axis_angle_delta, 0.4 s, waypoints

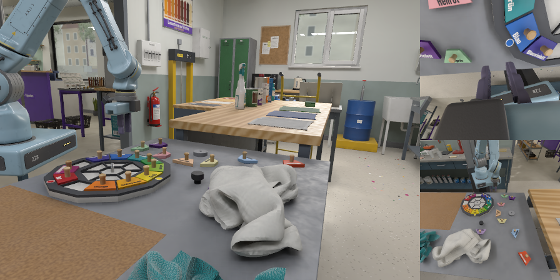R 447 29 96, 0 0 -100, -29 -96 0, 25. Base. Camera 734 -825 268, -2 97 -23, 100 3 3

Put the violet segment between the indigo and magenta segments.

position: 3.6 6.2 -0.2; rotation: 0.00 -0.01 -1.00 20.0
base: 0.0 0.0 0.0
